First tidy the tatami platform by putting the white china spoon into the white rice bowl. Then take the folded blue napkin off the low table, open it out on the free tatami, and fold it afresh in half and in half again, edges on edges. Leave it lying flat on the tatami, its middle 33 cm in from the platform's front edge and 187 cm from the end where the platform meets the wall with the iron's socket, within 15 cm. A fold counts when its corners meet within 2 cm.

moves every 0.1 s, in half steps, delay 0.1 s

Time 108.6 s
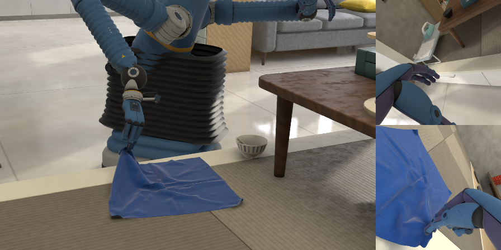C519 R456664675476597492531500405000t516528644i515543643m507536575r491534564e397534774 L636580862500600500406500533116t515527639i523389642m506389642r490388637e649585973

R505496504498500506500
R515498507497498511500
R528500513494498519500
R538502518490498526500
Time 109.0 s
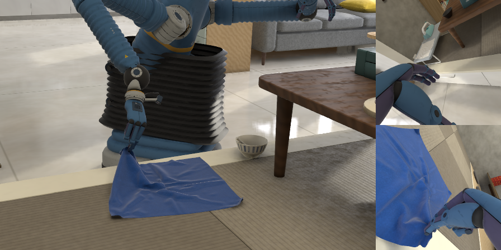C519 R457664676472596491531500405000t516528644i515543643m507536575r491534564e398534773 L636580862500600500406500533116t515527639i523389642m506389642r490388637e649585973

R548504521488498532500 L499496504
R550508521488496532500
R552512522489496530500
R551516524489498528500
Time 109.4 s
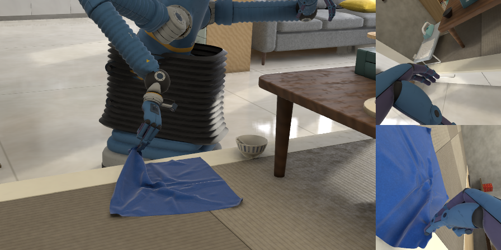C519 R465665679453587483533500406000t516528644i515543643m507536575r491534564e405537765 L636580862500600500406500533116t515527639i523389642m506389642r490388637e649585973

R551522524493498523500
R548526521495498517500
R542530519496498513500m500499497 L498496501
R540530518495498509500
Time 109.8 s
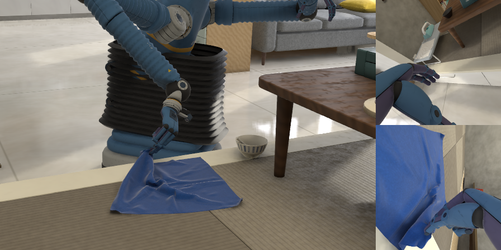C519 R475670683440577478535500406000t516528644i515543643m507536575r491534564e413545755 L636580862500600500406500533116t515527639i523389642m506389642r490388637e649585973

R540530518496498507500
R538528518498500508500
R529520513498500508500
R517512507
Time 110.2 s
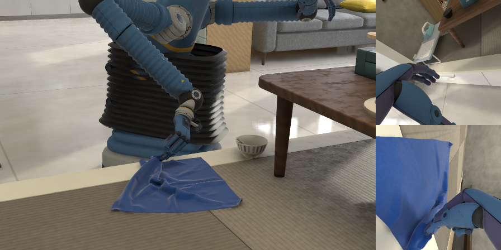C519 R483677687435572475536500407000t516528644i515543643m506536575r491534564e420554748 L636580862500600500406500533116t515527639i523389642m506389642r490388637e649585973

R507502504
hold
hold
hold
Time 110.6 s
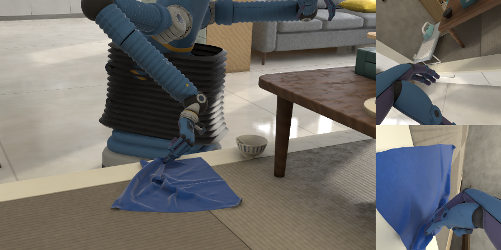C519 R486679688434571475536500407000t516528644i515543643m506536575r491534564e422557746 L636580862500600500406500533116t515527639i523389642m506389642r490388637e649585973

R505496504499498502500
R514496508496498505500
R527496514494496513500
R536498519492496519500
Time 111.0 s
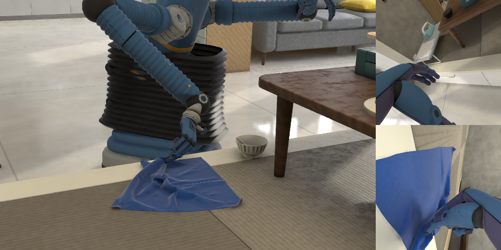C519 R488678689432568473537499407000t516528644i515543643m506536575r491534564e422558745 L636580862500600500406500533116t515527639i523389642m506389642r490388637e649585973

R541498523492496520500 L499498502
R539496522492496519500
R530496517493496515500 L499496504
R519496512495496509500
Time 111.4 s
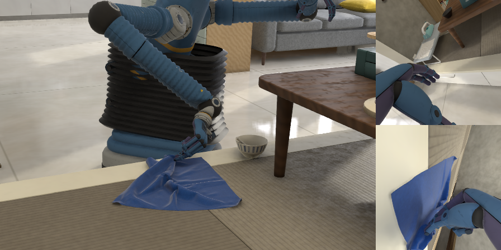C519 R495678692425557468540500408000t516528644i515543643m506536575r491534564e428567740 L636580862500600500406500533116t515527639i523389642m506389642r490388637e649585973

hold
R501494502499500502500
hold
hold
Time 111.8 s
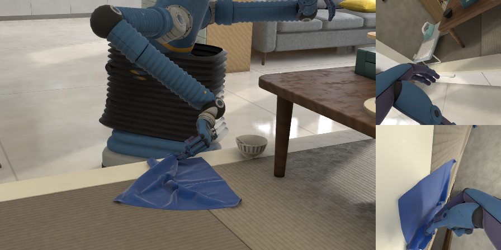C519 R497678693423555466541500409000t516528644i515543643m506536575r491534564e430570739 L636580862500600500406500533116t515527639i523389642m506389642r490388637e649585973

hold
R499496502t499504500i501497498m500499498r500499500
Rt499499500i500506499m500499501r500499503
Rt498493500i499517499m500499504r500498506
Rt498491500i499520500m500499504r500499506
hold
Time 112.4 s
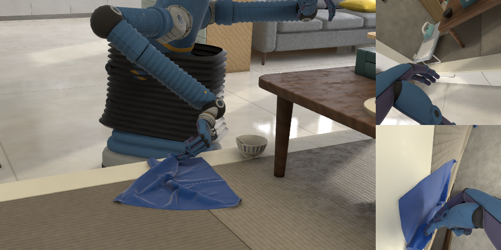C519 R497678693423554466541500409001t516526644i515549642m506535577r491532567e430570739 L636580862500600500406500533116t515527639i523389642m506389642r490388637e649585973

Ri500506500m500500502
Rt499498500
hold
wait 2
R500484500501500496500
